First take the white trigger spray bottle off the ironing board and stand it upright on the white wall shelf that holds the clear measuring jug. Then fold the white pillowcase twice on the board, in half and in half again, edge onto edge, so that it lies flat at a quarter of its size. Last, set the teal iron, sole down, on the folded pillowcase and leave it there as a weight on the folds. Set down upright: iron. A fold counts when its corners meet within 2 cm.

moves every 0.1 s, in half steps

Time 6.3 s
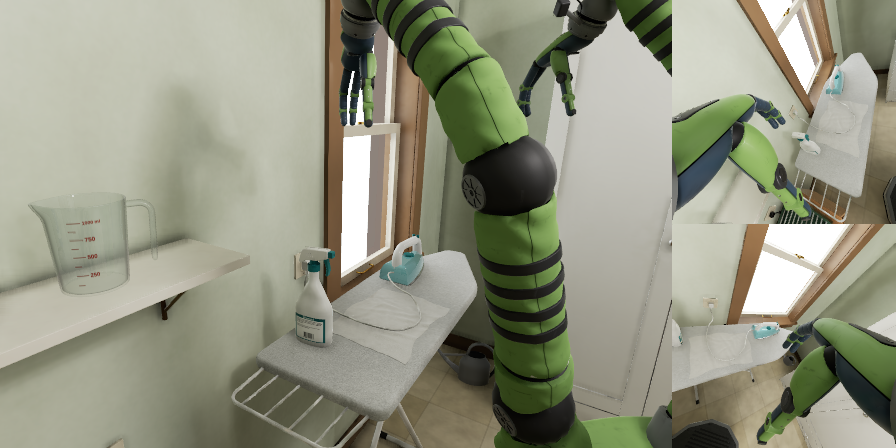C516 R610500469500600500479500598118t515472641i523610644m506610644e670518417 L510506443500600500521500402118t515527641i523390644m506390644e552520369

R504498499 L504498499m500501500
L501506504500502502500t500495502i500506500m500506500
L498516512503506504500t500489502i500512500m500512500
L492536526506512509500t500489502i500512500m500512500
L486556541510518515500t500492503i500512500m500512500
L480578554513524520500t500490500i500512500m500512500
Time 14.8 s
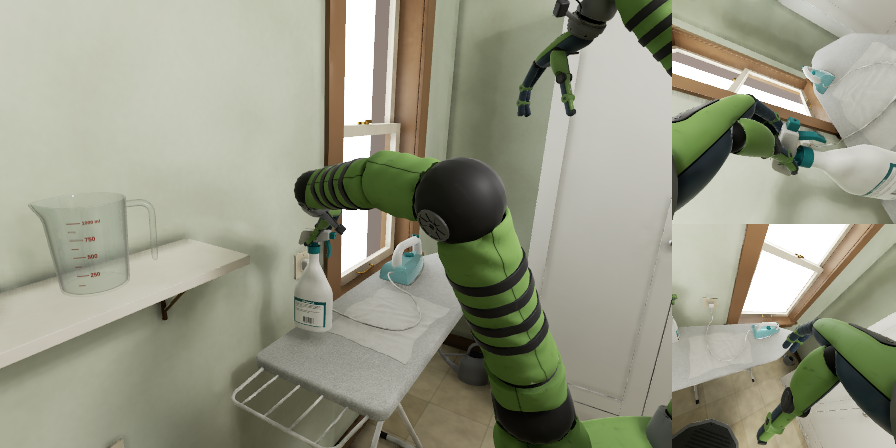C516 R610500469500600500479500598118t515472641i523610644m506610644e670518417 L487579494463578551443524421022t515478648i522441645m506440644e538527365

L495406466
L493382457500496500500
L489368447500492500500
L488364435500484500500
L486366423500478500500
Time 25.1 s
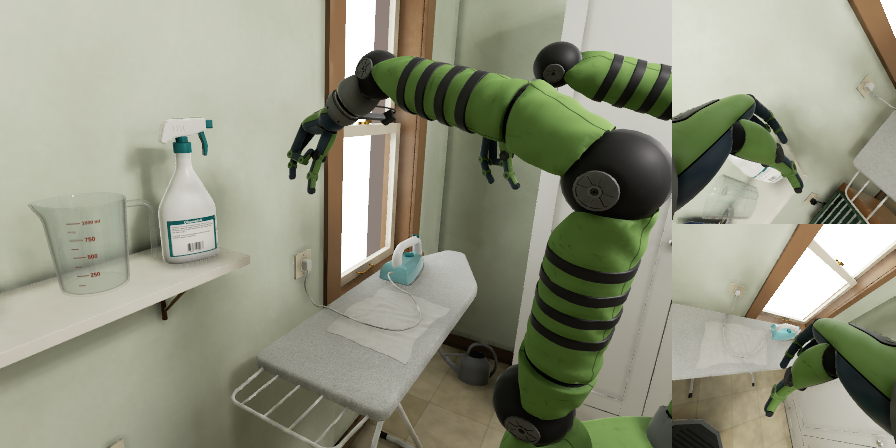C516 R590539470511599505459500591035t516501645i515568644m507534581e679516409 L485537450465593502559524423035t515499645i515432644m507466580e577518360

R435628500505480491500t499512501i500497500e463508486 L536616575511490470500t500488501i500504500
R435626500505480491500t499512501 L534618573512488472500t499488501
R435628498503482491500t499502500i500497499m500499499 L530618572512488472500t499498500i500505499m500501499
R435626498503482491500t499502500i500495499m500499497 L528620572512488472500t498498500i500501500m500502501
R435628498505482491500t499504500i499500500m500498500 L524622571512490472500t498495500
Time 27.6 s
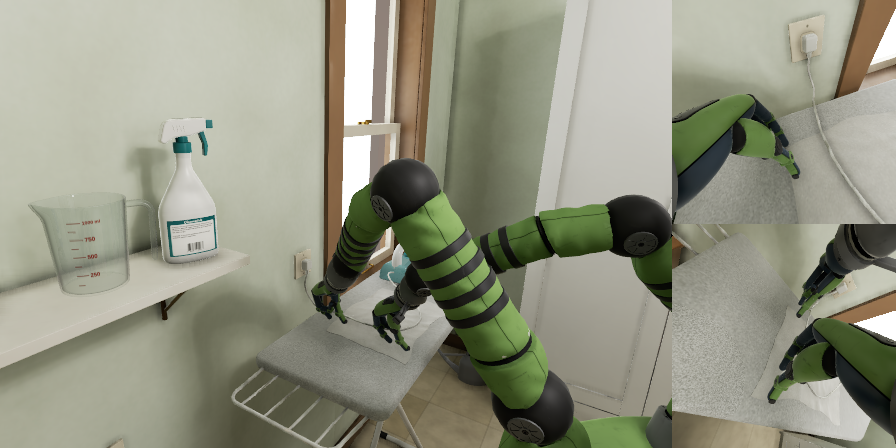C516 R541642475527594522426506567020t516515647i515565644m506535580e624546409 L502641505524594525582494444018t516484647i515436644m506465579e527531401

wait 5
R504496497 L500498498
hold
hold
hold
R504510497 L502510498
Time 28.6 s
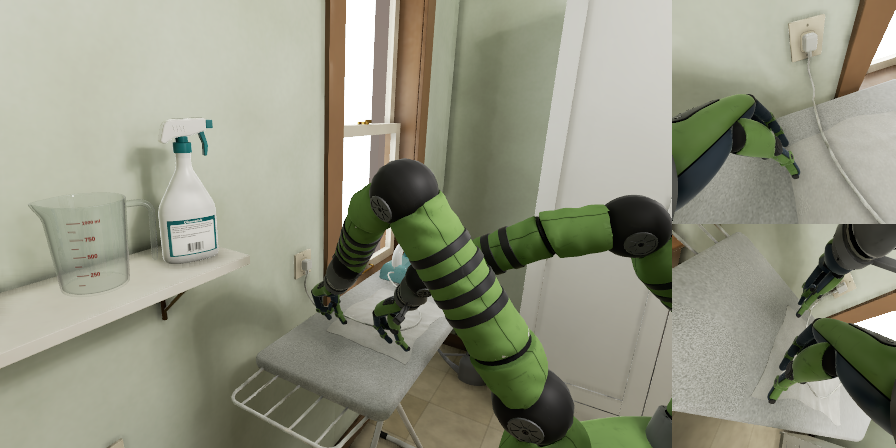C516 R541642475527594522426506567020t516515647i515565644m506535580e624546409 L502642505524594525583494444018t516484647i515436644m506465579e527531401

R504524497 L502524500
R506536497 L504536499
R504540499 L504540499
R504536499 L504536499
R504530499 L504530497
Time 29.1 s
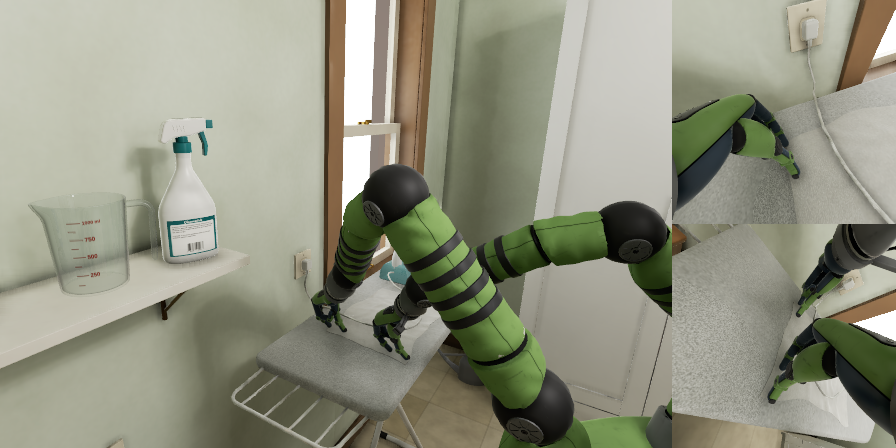C516 R541649475527594522426506567020t516515647i515565644m506535580e621548408 L502648505524594525583494444018t516484647i515436644m506465579e524534403

hold
R504510497
Rt499502500
Rt498503500
Rt498502500i500499500
Rt499505501i500496499m501498499
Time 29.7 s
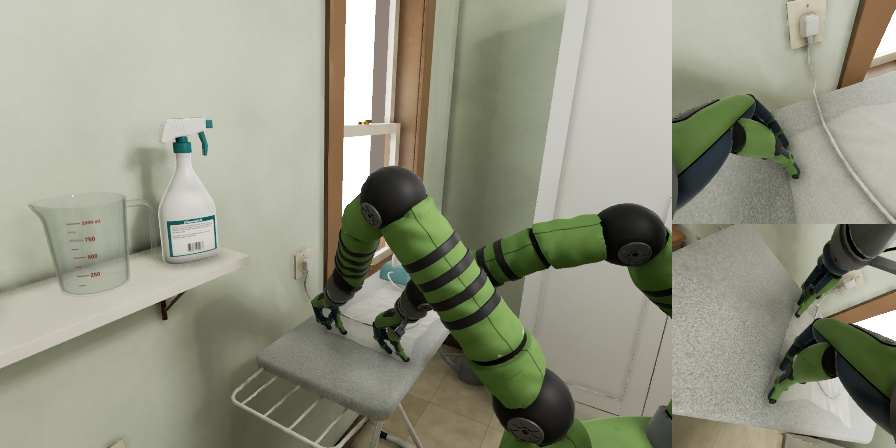C516 R541650475526594522426505567019t516515647i515564643m506535580e621549408 L502650505524594526583495444018t516484647i515436644m506465579e523535404

Rt500509501i501492498m501499496 Lt498497500i499502500
R502504500t500513501i502489497 L506502497t499495500i500505500
R498502502i501491497m500500496 L509502494
R495502507t500513500i500494498m500500496 L511502494t499495500i500505500
R495502507t500512500 L511502492t499495500i500505500
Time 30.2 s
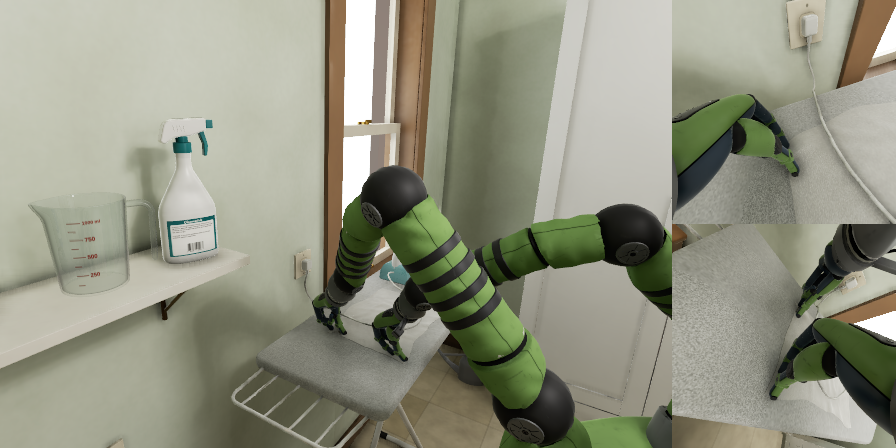C516 R541650475527594522426506567008t515521647i516552640m506536577e620550409 L503650505524594526583494444012t516480647i515441644m506465580e524534404

R495502507500500500500t500512500i500497500m501500496 L511502492t499495500
R495502507t500512500i500496500m501500496 L511502492t499495500i500505500
R495502507i500496500 L511502494t499495500i500505500
R495502505t500511500i500496500m500500496 L511502494t498496500i499505500
R495502505t500511500i500496500 L511502494t498496500i499505500
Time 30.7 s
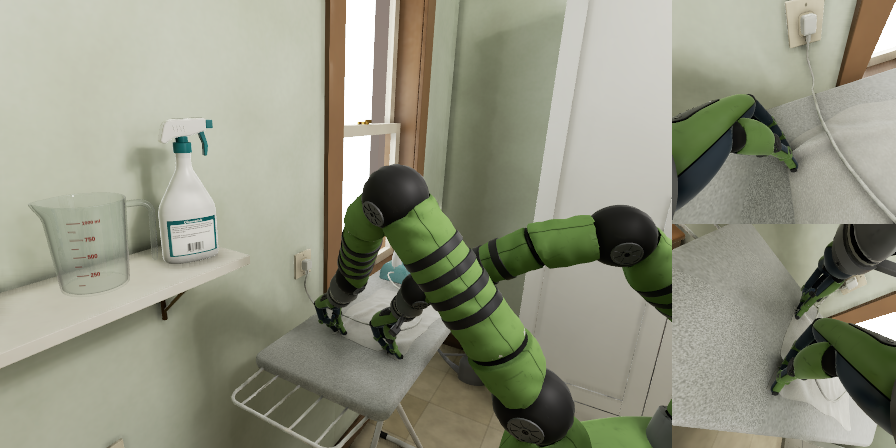C516 R539650477528594521426507567000t515528647i516547640m506538575e620550410 L504650504524594526583494444003t516474647i515447644m506465580e524534403

Rt500511499i500496499m500500496 L511502494t499496500i500505500
R497502505t500511499i500496499 L509502494i500506500
Rt501511499m500500496 Lt499497499i500506500
R498502502t501511499i501495499 L508502497t499497499i500506499
Rt501511500 Lt498497499i500506499
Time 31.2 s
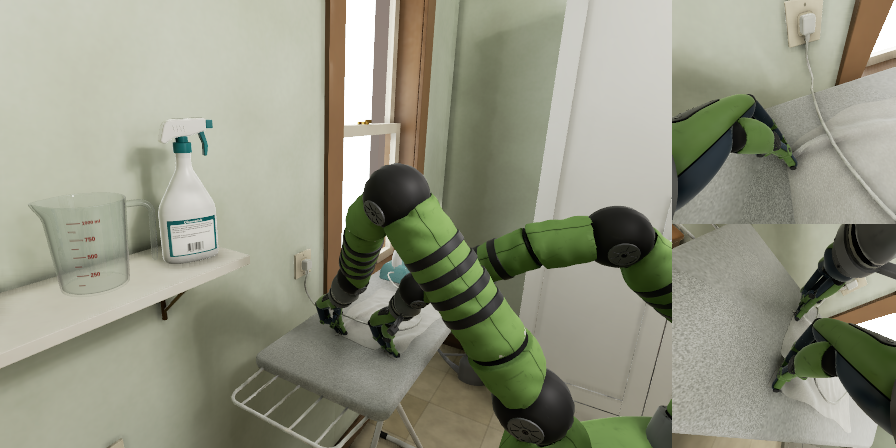C516 R539650478528594522426506567000t515531646i516545641m506539573e619551411 L505650503524594526583494444000t516471646i515454644m506465580e525533403

Rt501511499i501494498m501499497 Lt498495499i500502499
Ri500494498 Lt498499500
L504500497t499495500i501507497
R502500498t500512500i500493498m500499497 Lt499491500i502511496m500501497
Lt500486499i503514494m500500496
Rt500513499
Rt501513499 Lm501500496
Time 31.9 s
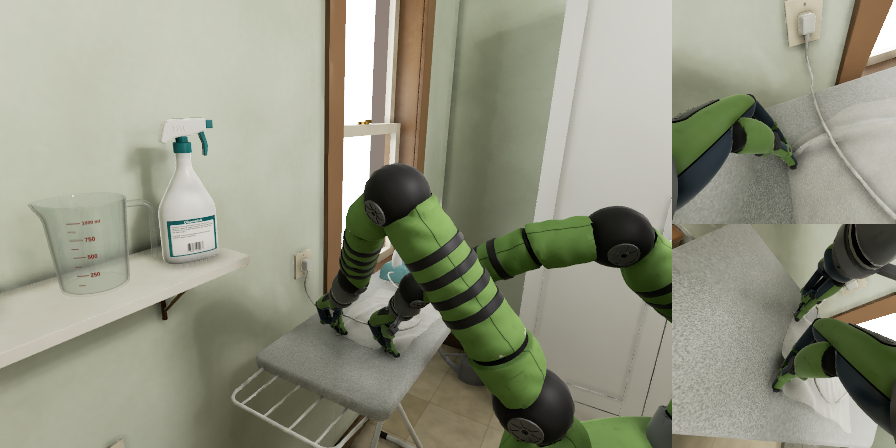C516 R538650478528594522426506567000t515532646i515544642m506539572e619551411 L505650503524594525583494444000t517471646i517455644m506464577e525533403

R502500500 Lm501500496
L504498499
Lm500500496
hold
Lm500500496
Lm500500496
Lt498487499
Lt498491500i500509496m500500496
Lt498494500i499507497
Lm501500496
Lt499493500i501508497
Lt499491500i502509496
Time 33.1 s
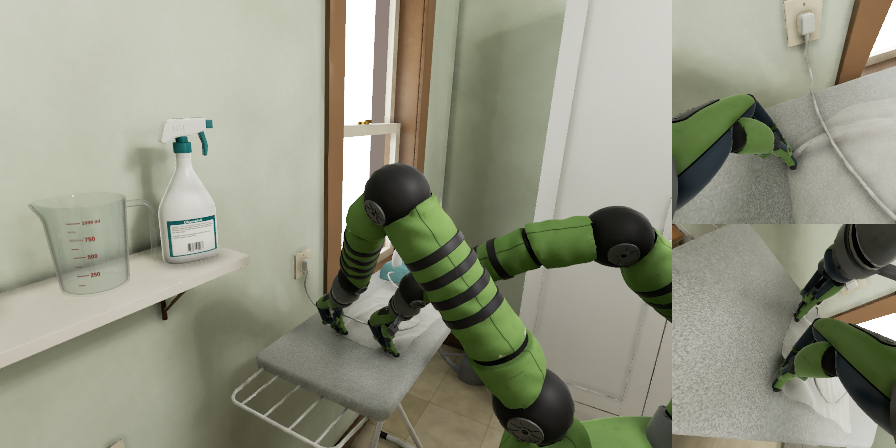C516 R538650478527594522426506567000t515532646i515544642m506539572e619551411 L505650503524594525583494444000t516471646i515455645m507464571e525533403

R503500495500498502500t500509499i501496498m500499499 Lt499489499i502511495m500500496
R507498493503498506500t500499500i500506500m500496503 Lt499488499i502512494
R509496491505496507500t500489501i499517502m500495507 Lt499487499i502513494
R510496488508496509500t500485500i500518502m500496507 Lt499486500
R510496488t499485500 Lm500500496
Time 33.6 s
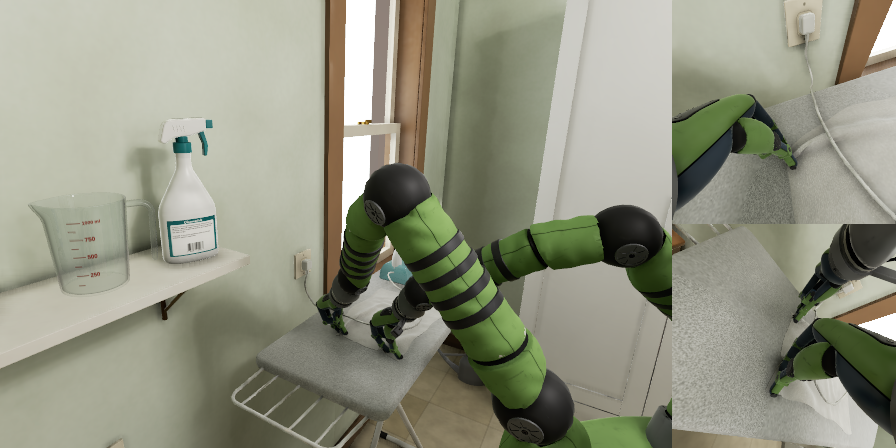C516 R539649477524594524425502566012t516521647i515561644m506534578e620550408 L506650503524594525583494444000t516471647i515455644m507464570e525533403

R511498490t498489499m500499504 Lt499486499
R509498492t498492499m501500502
R507498495502500502500m501500502
R507498495t498497499
R507500493t499499500i500499500
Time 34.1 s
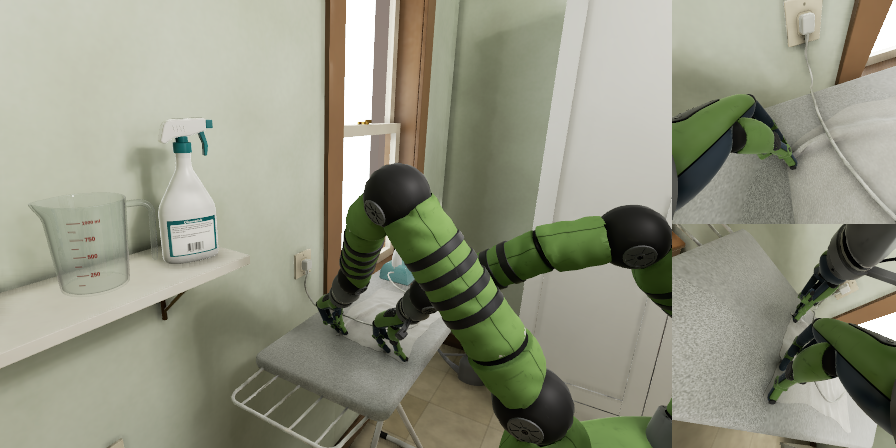C516 R540649476522594526424500565019t516515646i516564644m506534579e621549405 L505650503524594525583494444000t516471646i515455644m506464568e525533403

R509500492t499505501i500495499m500500501
Rt499509501i500492498m500500496
R507500495t499509501i500492498
Rt499500499i500505501m500500503
R504502499498502498500t499497499m501500503
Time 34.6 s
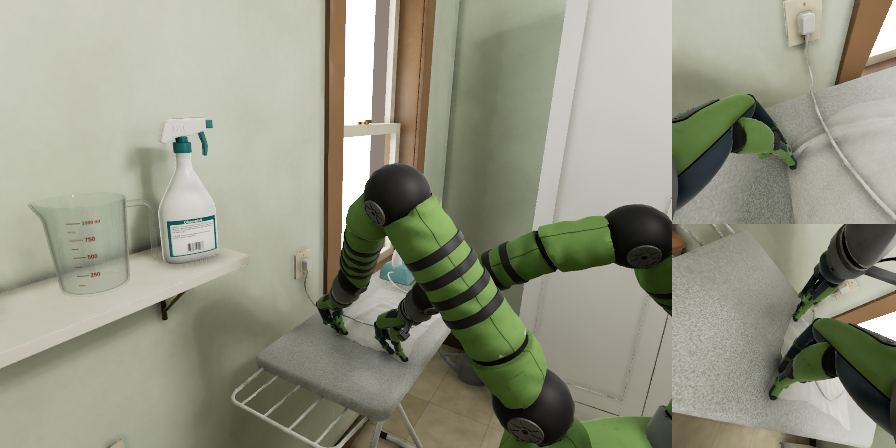C516 R541649475522594526424500565012t516520647i516560643m506534578e621549404 L505650503524594525583494444000t517471646i515455644m506464568e525533403

R502504500495504493500t498496499
R500504502490504489500m500500502
R500504502488506488500t498497499
R500504502490506489500
Rt498497499m501500502
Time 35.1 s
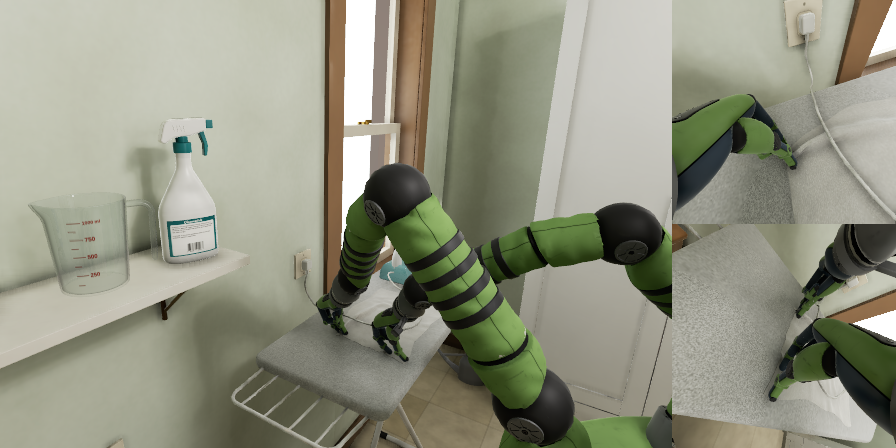C516 R541650475529594520427508568016t516518647i515563643m506534579e621549410 L506650503524594525583494444000t516471646i515455644m506464568e525533403

Ri499501501
R504506497497500496500t499499500
Ri500502501
Ri500502501
Rt498501500i500501501m500500502
R504504501t498505500i500496501
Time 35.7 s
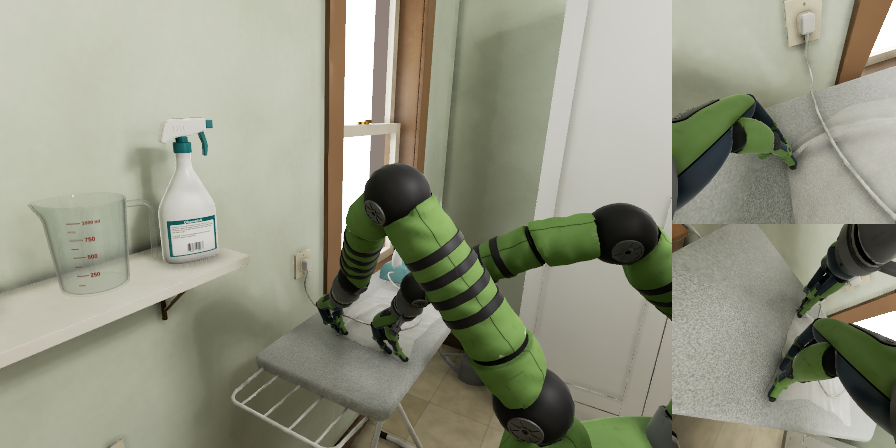C516 R541649475530593519427510568016t517518647i515564643m506534579e620550411 L506650503524594525583494444000t516471646i515455644m506464568e525533403

R503504504
R501504504t498505500i500495500
R499506506t498505500i500494500
R499504506i501494500
R499504506t499504500i501494500
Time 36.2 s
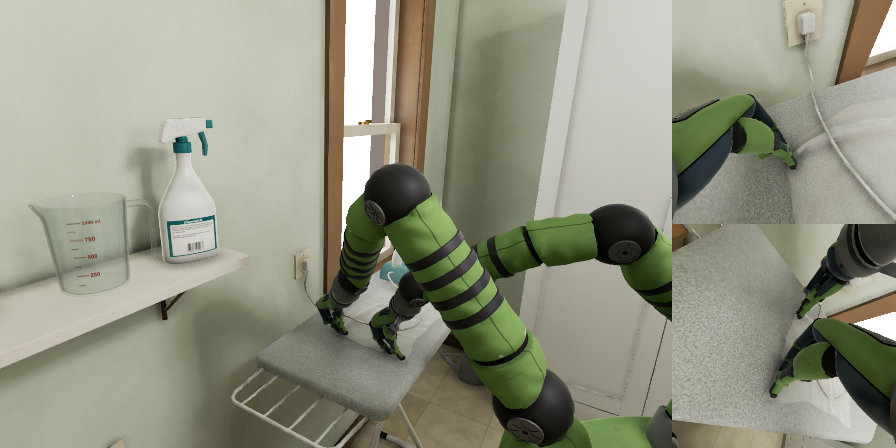C516 R540649476530593519427510567007t516523647i515557644m506534579e620550412 L506650503524594525583494444000t516471646i515455644m506464568e525533403

R499504504t499504500i501494500
R499504504i500495500
R496504503t499504500i500495500
R496504503i500495500
R498504502i500495500
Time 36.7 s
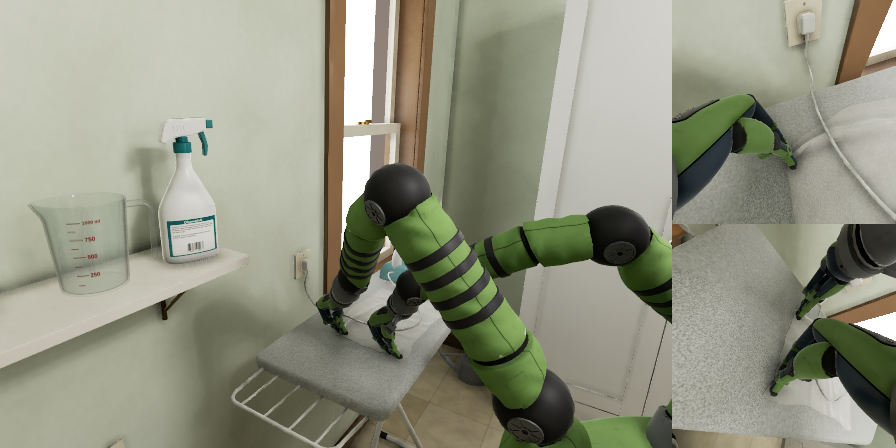C516 R539650477531593519427510568002t516525647i515550644m506534579e619551413 L506650503524594525583494444000t516471646i515455644m506464568e525533403

R498504502i500494500
Rt499499500i500494500
Ri500494500
Rt499503500i500497499
Rt499509500i501494497m500499499
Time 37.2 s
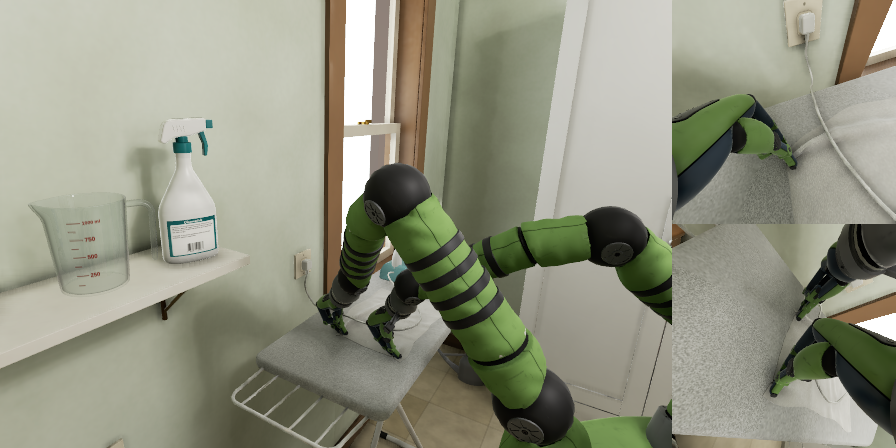C516 R538650478531593519427511568000t516524647i515542644m506534580e618552414 L506650503524594525583494444000t516471646i515455644m506464568e525533403

Rt500514499i502491494m500500496
R504500499t500515499i502491495
Rm501500496
R502498500m501500496
hold
Rm500500496
R502500500
Rm500500496
Rm501500496
R502494500 L502494498
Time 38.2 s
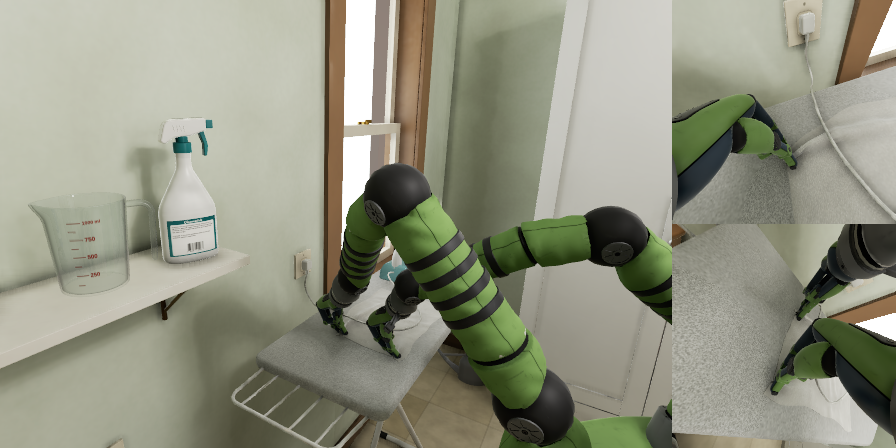C516 R538650477531593518427511568000t516527646i516541643m506536574e618552414 L506650503524594525583494444000t516471646i515455644m506464568e525533403

R500486498m500500496 L502484498
R497472494m500500496 L499470492
R494458487t499508500i500494497 L498458486t499490500i501510496
R491454483t499505500i500497499m501500496 L495452483t499494500i501507497m500500499
R491456483 L495456483
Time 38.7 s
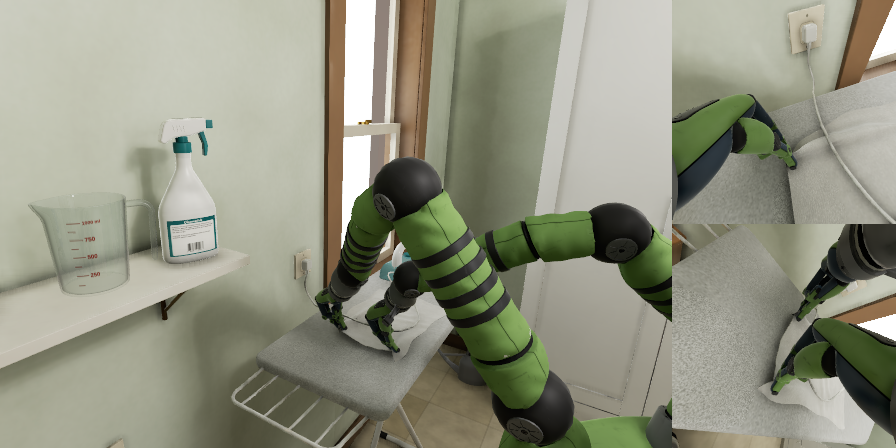C516 R537644476531593519427511568000t516527646i516542643m507536572e620550414 L505644501524594525583494444000t516471646i515455645m506464568e528531400

R494466487 L496466486m500501500
Ri500496498m500499497 Lm501501501
hold
hold
hold
Rm500499498
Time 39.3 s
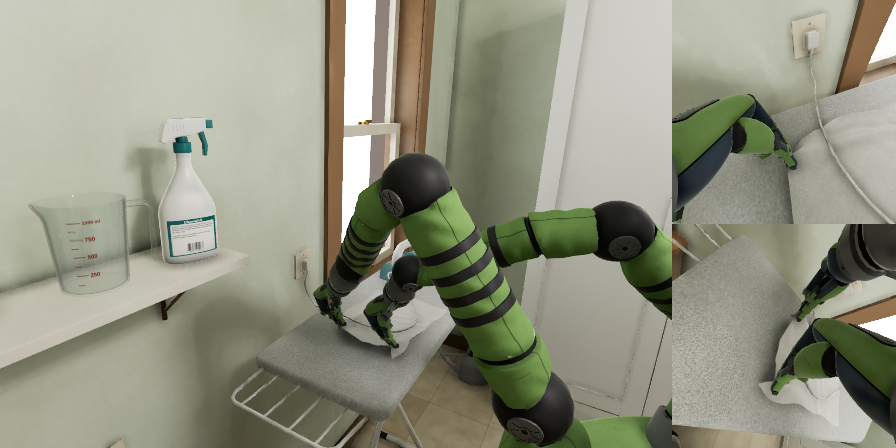C516 R536641475531593519427511568000t516527646i515542643m506536572e621549413 L504641500524594525583494444000t517471646i515455645m507465569e531529398

hold
R496496490498500502500 L496496490
R491496479495500505500 L488494478498500500500
R478492461489500510500 L475492457496500503500
R469490444484500515500 L464490441494500503500
R461488431481500517500 L458488428495500505500
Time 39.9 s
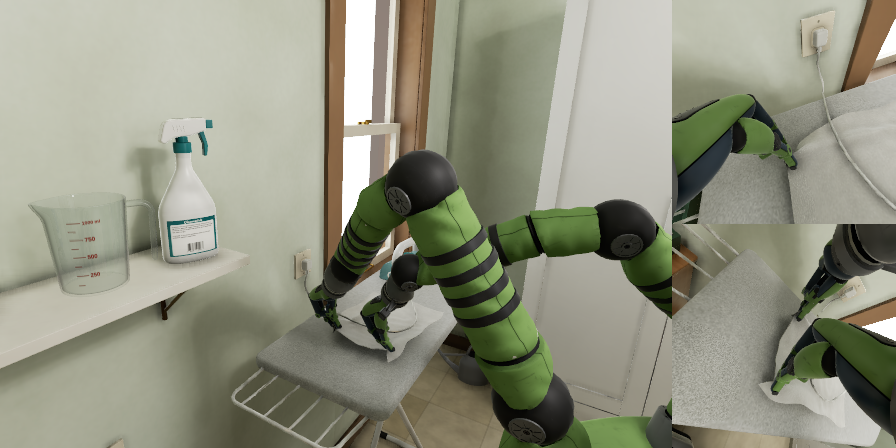C516 R532640469526596513426511567000t516527646i515542643m506536572e621549413 L500640494523594523583494444000t517471646i515455645m507465569e532527395

R455488424479500520500 L453488421495500505500
R455488422477500520500 L450486419493500505500
R453486422477500520500 L450486419493500505500
R455486422475500520500 L450486419492500503500
R453484422475500522500 L450484417493500505500
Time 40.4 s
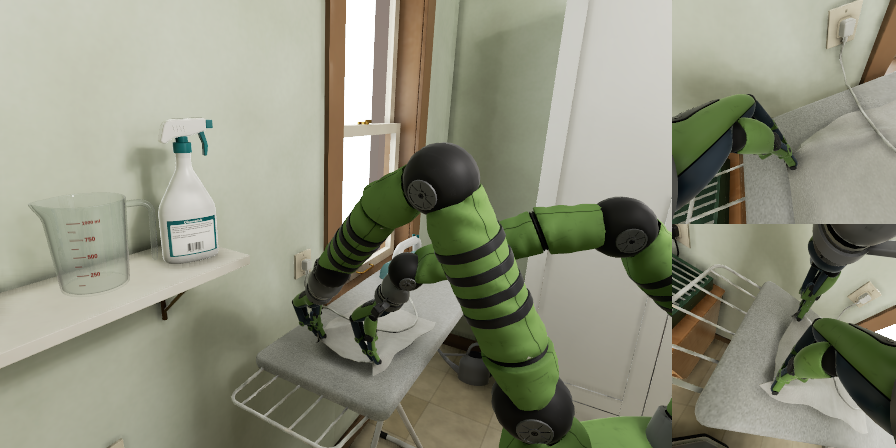C516 R522638453514599499425511565000t516527646i515542643m506536572e622548414 L490638478521596519583493444000t517471646i515455645m507465569e538524389

R455482420475500522500 L450482417493500505500
R455482420475500522500 L450480419493500505500
R455480422475500522500 L450478419493500505500
R455480422473500523500 L450476419493500505500
R455478424473500523500 L450474419491500506500
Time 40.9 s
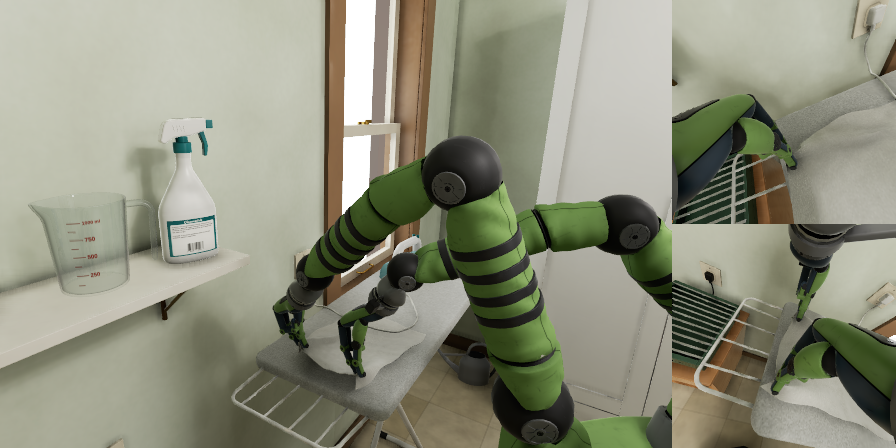C516 R512635437499598482423511563000t516527646i515542643m506536572e623547415 L480635462517597515583494445000t517471646i515455645m507465569e543522385

R457476424472500525500 L450472419491502506500
R458474426472500525500 L452472419491502506500
R458472426472500525500 L453472421493500505500
R461476433475500520500 L458474430493500505500
R469480444481500517500 L466478443
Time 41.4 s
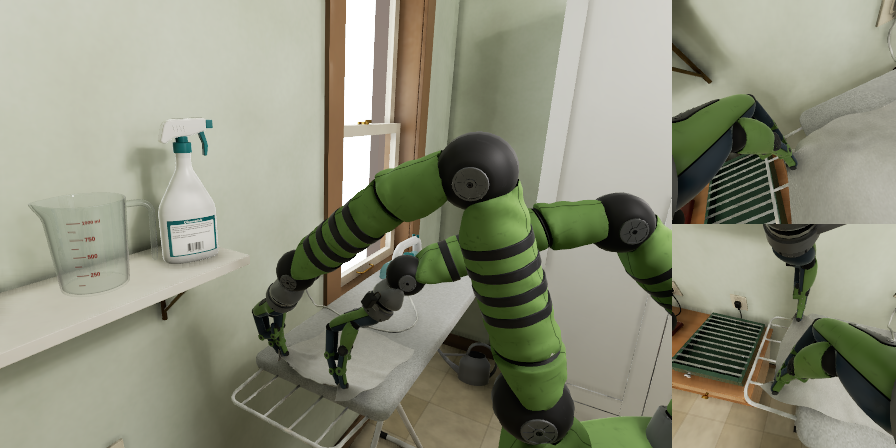C516 R503630423485592465422510561000t516527646i515542643m506536572e623547417 L470630448514599510583493445000t517471646i515455645m507465569e547520382

R478486463486502512500 L477484459494500503500
hold
R496494488
hold
L502496498500500500500
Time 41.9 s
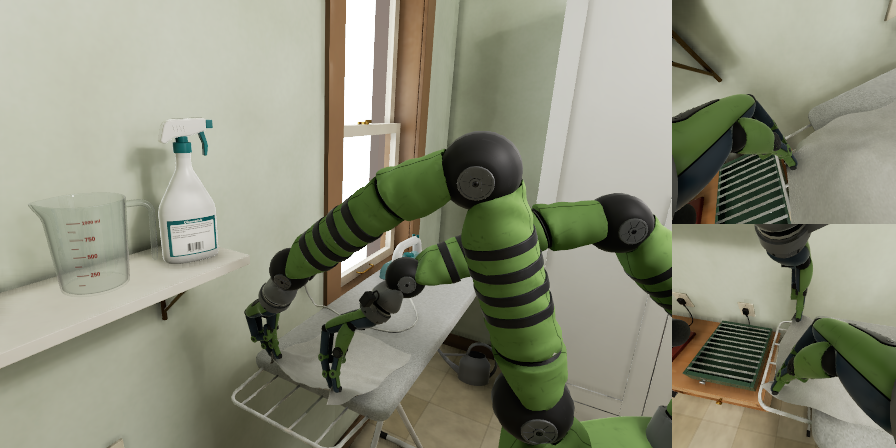C516 R500629419481590461422510562000t516527646i515542643m506536572e623547418 L468629444513599508583493445000t517471646i515455645m507465569e548520382

hold
hold
L502498500
hold
R509496509498498502500 L507496507498500502500
R518490521497498505500 L515490516493500505500
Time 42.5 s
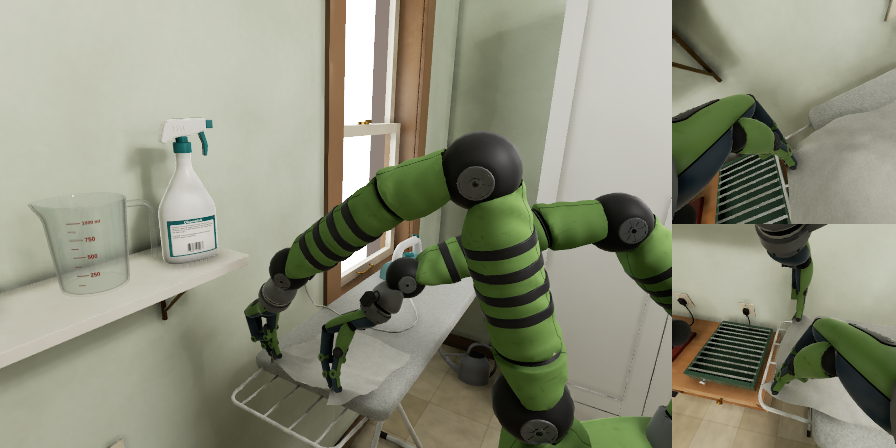C516 R501629419481590460422510561000t516527646i515542643m506536572e623547418 L468628444513599507583493445000t517471646i515455645m507465569e548520382

R528484538493496507500 L525482530485500510500
R537478551489494508500 L533476543478500514500e526490526
R544476562485494510500 L539472552472500517500
R551472575484492513500 L544468562467500522500
R558470586482492515500 L550466571463500524500
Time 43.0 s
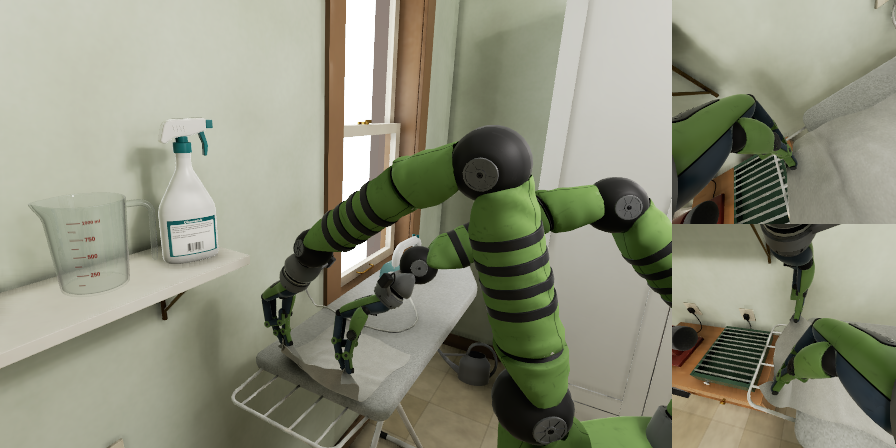C516 R508625430477585453419509558000t516527646i515542643m506536572e630542432 L474624452504600491584492446000t517471646i515455645m507465569e553518386

R566470595480490515500 L555468580460500527500
R569472600478490516500 L556472586458500529500t499492500i501508497
R563480591480492515500t500506500i501495498 L552478581462500528500t499493500i501507497
R553490577482494513500t500508500i501493497m501500497 L544482572470500525500t499492500i501509496m500500499
R544496560484494511500m501500496 L538488561475500522500t499490499i501510495m500500498e354570501
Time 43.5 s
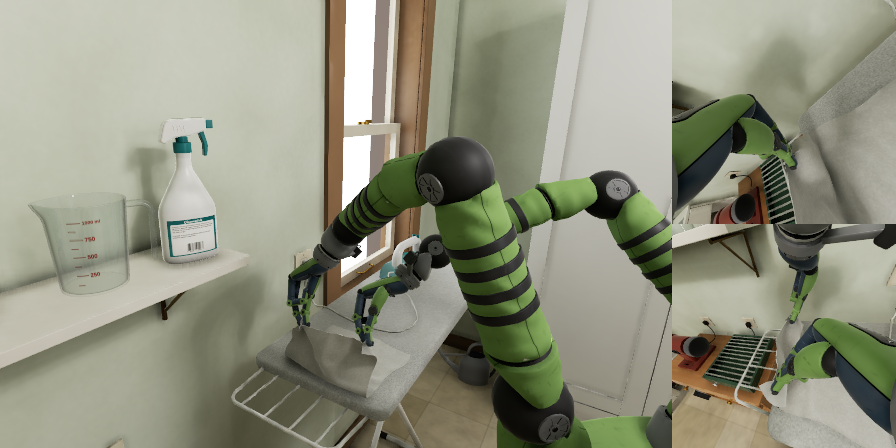C516 R519621447471576442415508552000t516527646i515541643m507536571e645542459 L483621465488593466585492448000t516471647i515455644m507465569e542522388

R539500551485496510500t500505500i501496498 L535494555477500520500t499489499i502511495m500499498e359578519
R536504549487496508500 L535502553477500518500t499487499i502512494m500499498e373580543
R534508547487496508500m500499498 L537510551476500516500t499486500i502513494e395578564
R534512547487496508500 L539514551476500516500m500500498e413572579
R534516547485496508500 L539516551476500516500t499489499i502511495e431570590
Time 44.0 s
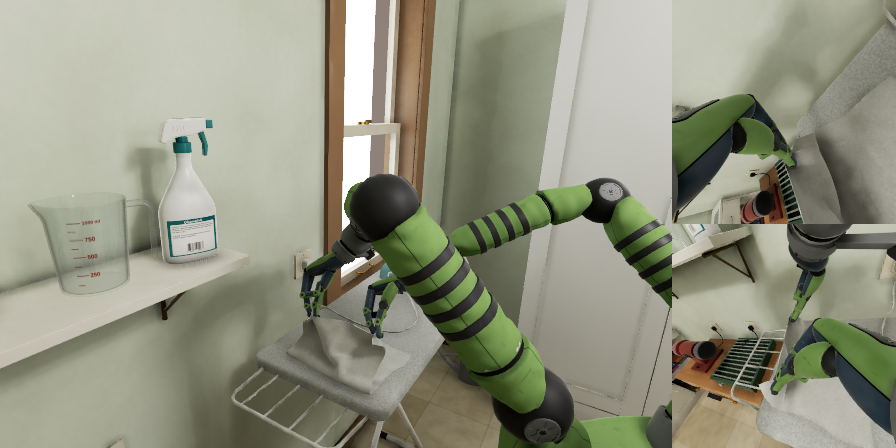C516 R525622456469569435413508549000t516527646i516542643m507536571e654549474 L488621475478585453586494449000t516471647i515455644m506464568e519536395

R537522555485496510500 L541524556473500519500t499494499i501507497
R545532564484494513500 L547534567469500521500m500500499
R548542569484494513500 L554546572469500519500m500501500e475580648
R548550569484494511500 L555554574473500519500e501564646
R545556566487494508500 L552560569476500516500e526546636
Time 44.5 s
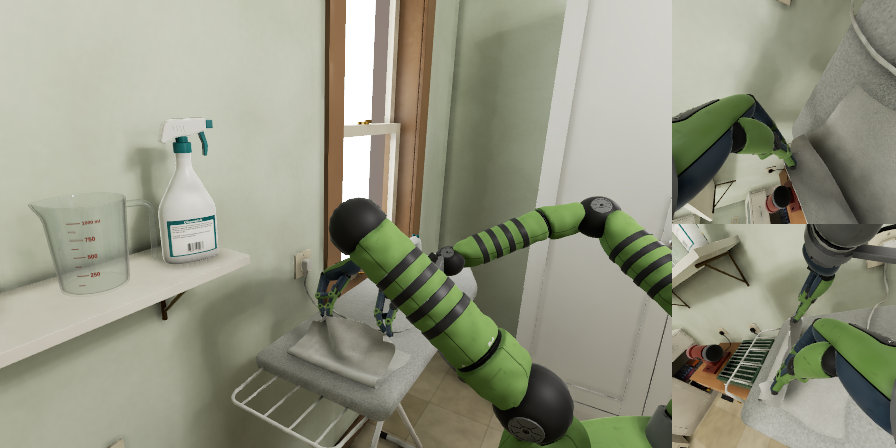C516 R533629468467560427411507546000t516527646i516541643m507536571e664563491 L497628487469572438587495450000t516471646i515454644m506465569e511550419

R542560560489494508500 L546562561480502513500e540538625
R537560551491496506500 L541562552484502511500m501500500e544530608
R531558542493496505500 L533556541487502510500e543526588
R523550529494498503500 L525550530e537518569
R518548521 L518546521497500505500e526518550
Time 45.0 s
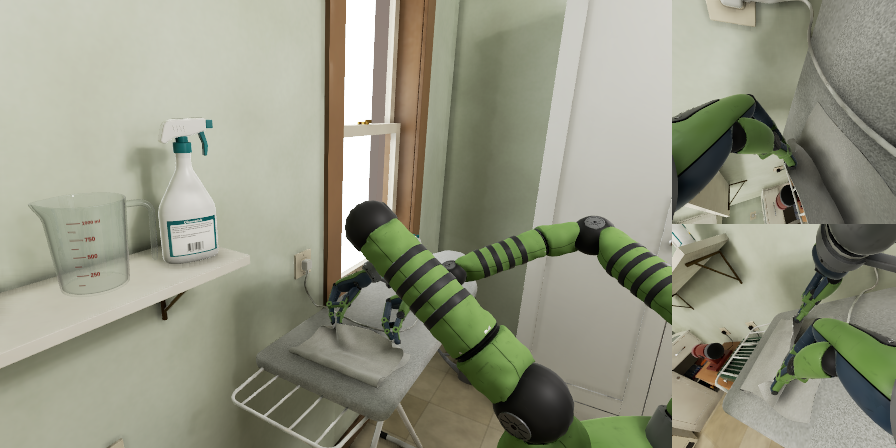C516 R539640477467554423410506543000t516527646i516541643m507536571e670578501 L503640496464563431587496450000t516471646i515454644m507464569e519556439

R512542514 L512542514e516520538
R510538511 L510538511
R507528507 L507528507
Lm500500501
hold
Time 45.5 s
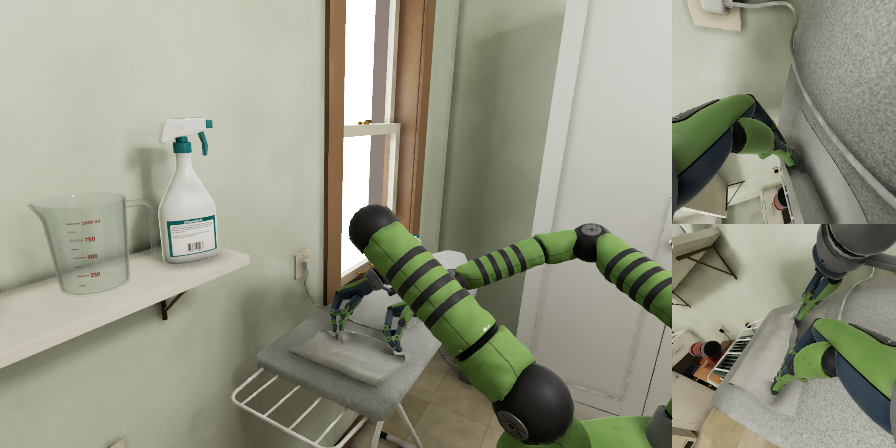C516 R540646479467554423410506543000t516527646i516541643m507536571e671584503 L504646498463563431587496450000t516471646i515454644m507464569e521559444

hold
hold
R504500501496500503500 L504500501496500501500
R509500505493500505500 L507500503492500503500e515504520
R511502508487500508500 L511500504489500508500e523506531
R516500512484500511500 L513498506485500510500e532506537
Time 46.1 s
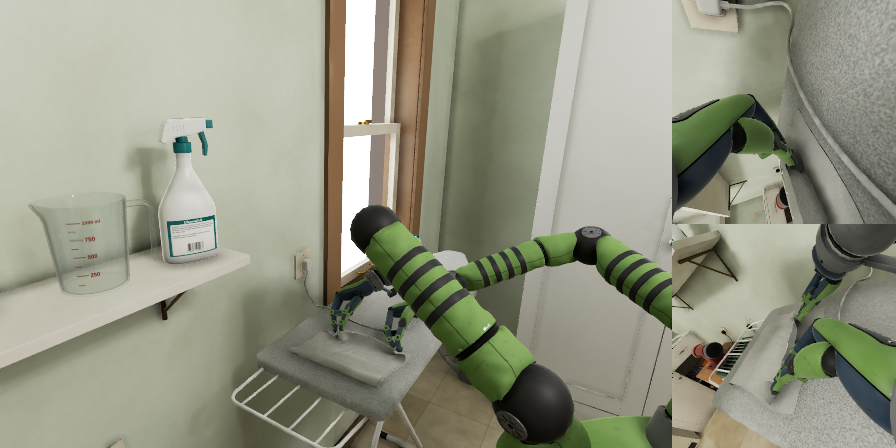C516 R540646479466551421410506543000t516527646i516541643m507536571e672587505 L505646499463560429587496450000t516471646i515454644m507464569e522560447

R516502512484500511500 L513498506485500510500e530508536
R513500508485500508500 L511498504489500508500e529506530
R509500505491500506500 L509500503493500505500
hold
hold
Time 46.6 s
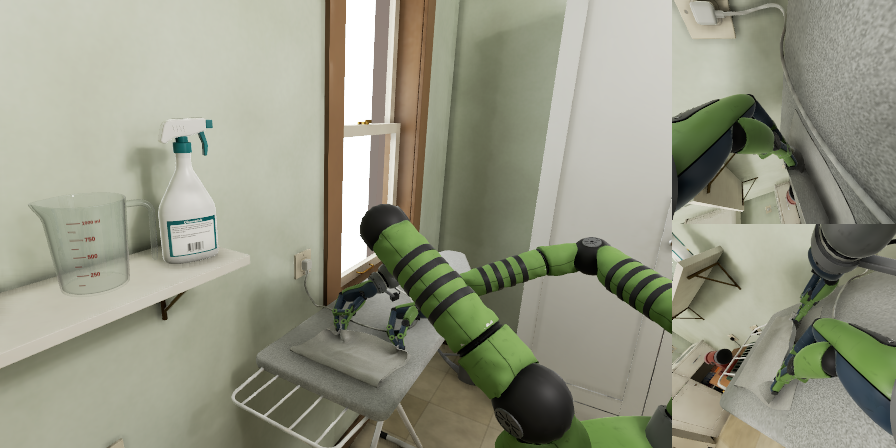C516 R542646481464542417409505542000t516527646i516541643m507536571e676595508 L506646499460553425587496451000t516471646i515454644m507464569e527560451

hold
hold
hold
R504498497t499504500i500498499m500499499 L500496500t499495500i501505497m500501501
R507498495t499498500i499508500m500498503 L498496502t499502500i501496499m500500503e511496506
R509498494t499492500i499519501m500498505 L494496503t499509500i500485499m500503506e515492508
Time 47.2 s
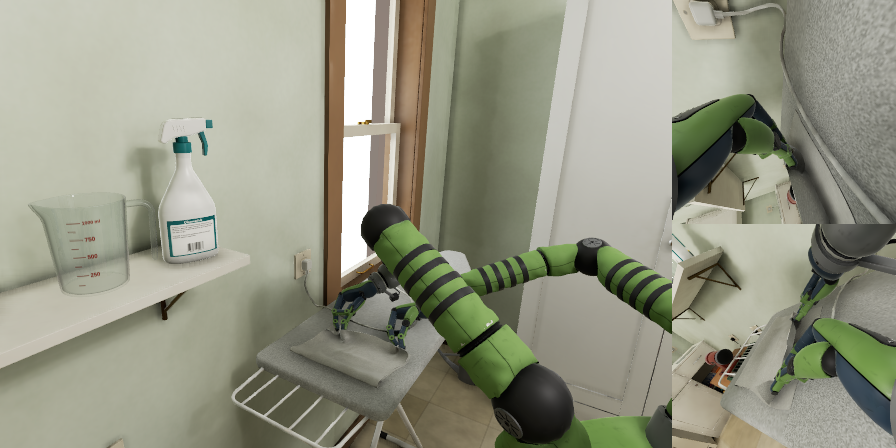C516 R543647481463542417410505542000t516526647i515545643m506535573e677595508 L506646500460553425587496451000t517471646i515452643m507465571e527560452

R509498494t499490500i499522501m500499504 L494496503t499512500i500482500m500501505e517490507
R510498496i500515501 L495498505t498510500
R512498498m500500503 L497498507m500500503
R517496505 L504498514m500500503
R520496513m501500503 L509496521
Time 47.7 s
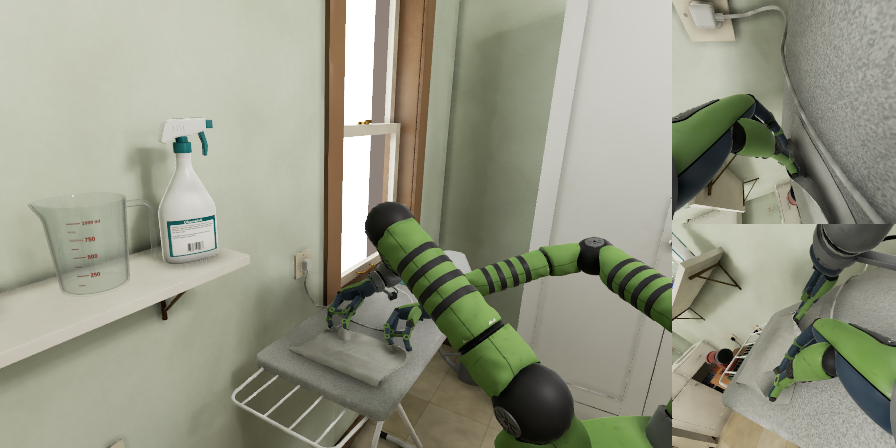C516 R545646481463542417410505542016t516518647i515564644m506533576e678594508 L505646502460553425587496451016t516482647i515435644m506467574e530559453

R526494520 L513494528m501500503
R526494524m500500503 L515492532
R528490526m500500503 L515490532m500500503
R528486526504500499500 L518486534504500497500m500500503
R527472528508500497500m500500503 L518472534509500494500
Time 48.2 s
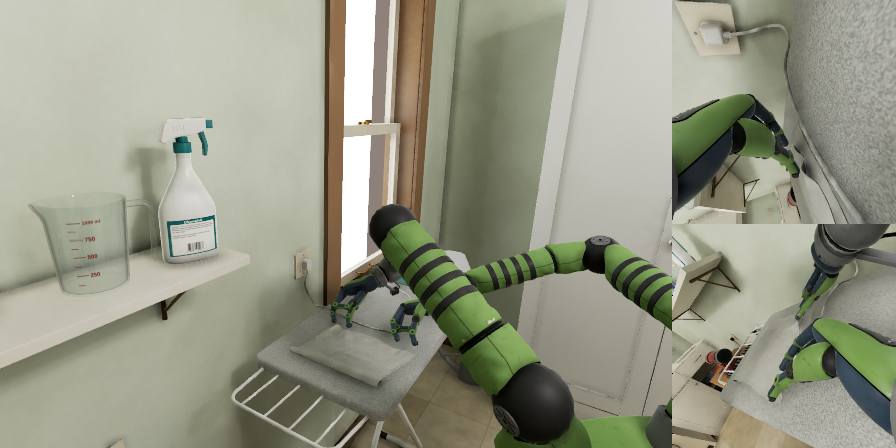C516 R549645486463543417410505543016t517518647i515564644m506533578e683594509 L507644508460554425587496451016t516482647i515435644m506467576e532562457

R527458528515500492500 L520458533515500492500m501500503
R525442530520500489500m500500503 L522440533520500489500
R525432530524500486500 L521430531524500486500
R521434527524500486500 L520434525522500486500m500500503
R516446522518500489500 L515446520518500489500
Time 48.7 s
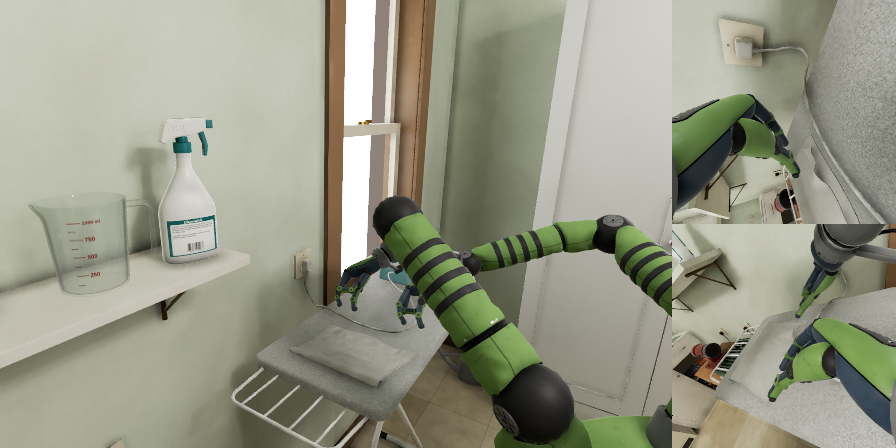C516 R554635492467556424410506543016t517517647i515564644m506533579e684578504 L511634515465566433587496451016t517483647i515435644m506467577e534556453

R510464513513500492500 L512466512511500492500
Lm500500503
Lm500500504
Lt499500499
hold
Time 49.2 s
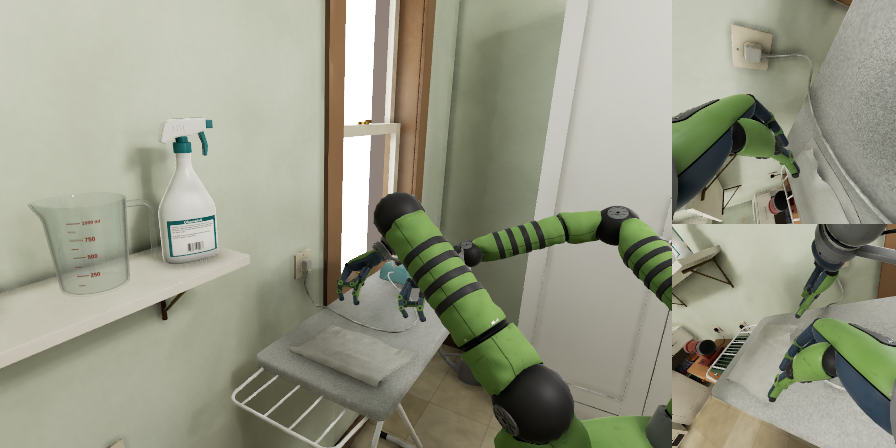C516 R555632494468560426410507544016t517517647i515564644m506533579e684571501 L512632516467569436587495450015t516481647i515435644m506467579e534554451

Lm500499503
R502498498500498500500t498501500i500499500 L501498496502502500500t499504499i500498500
R505496493504496499500 L500500490506502497500t499511499i500493500
R508494485508490499500m500501502 L499504482509504494500t499516498i500488500e482490475
R514490473514484500500 L499510468516506489500
R521486464520476499500t499500499 L497518456522510486500
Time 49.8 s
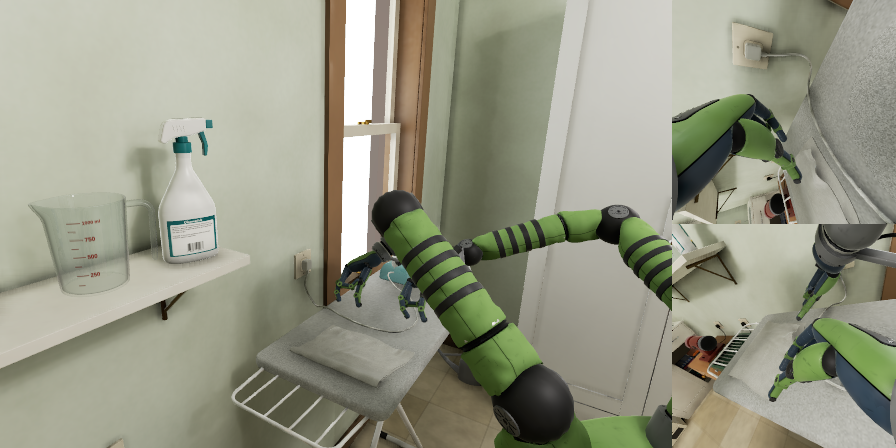C516 R556632492472562427409506540015t516518647i515563644m506533579e684570500 L512633514467572439586495448031t517491646i515424644m506467581e532552448

R525484455524470498500m500500502 L497522444528512483500
R527482451528468498500 L498526438531514481500t498503500m501500499
R528482449530466497500m500500502 L498528436533514478500
R528482449530466497500 L498530439531514479500
R528482447530464497500 L498536452524512484500
